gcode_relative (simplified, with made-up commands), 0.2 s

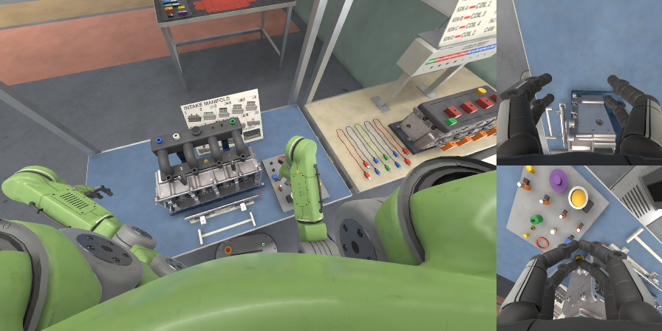R 372 -214 211, 9 -4 -100, -75 66 -9, 0, tips 18 -7 146, 18 6 146, -18 7 147, -18 -9 147. L 334 517 237, 0 -1 -100, 98 18 0, 84, tips 18 50 146, 18 -50 147, -18 -50 147, -18 50 147. Base. Camera 94 -8 917, 45 -7 -89, -14 -99 0

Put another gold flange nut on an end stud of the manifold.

T1 G91 G1 X8.3 Y47.4 Z29.1 A-0.2 B-0.3 C-1.2 S0.0
T2 G91 G1 X0.0 Y0.0 Z0.0 A0.0 B0.0 C0.0 S84.3
